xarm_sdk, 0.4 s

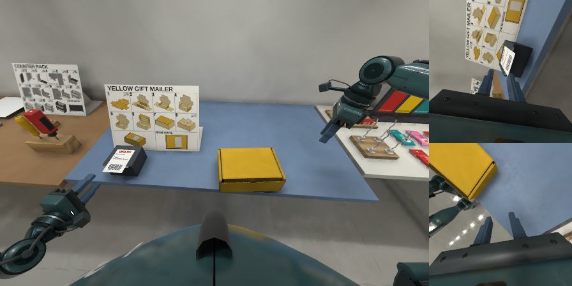R 490 -368 219, -1 14 -99, 84 -54 -8, 36. L 372 392 123, 98 -6 -21, -21 1 -98, 30. Base. Head 0 45. Camera 111 0 561, 71 0 -71, 0 -100 0
right.set_servo_cartesian([489.7, -367.7, 218.5, -175.3, -6.5, 56.8])
right.set_gripper_position(278)
left.set_servo_cartesian([372.1, 391.9, 123.1, -102.0, 0.0, -93.3])
left.set_gripper_position(231)
base.move(0.0, 0.0, 0.0)
head.move(-0.1, 44.9)

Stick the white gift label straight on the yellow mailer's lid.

right.set_servo_cartesian([489.8, -367.6, 218.5, -175.3, -6.5, 56.9])
left.set_servo_cartesian([400.2, 388.9, 95.8, -96.7, -0.2, -93.7])
left.set_gripper_position(244)
base.move(-0.1, 0.0, 0.0)
head.move(-0.2, 44.9)
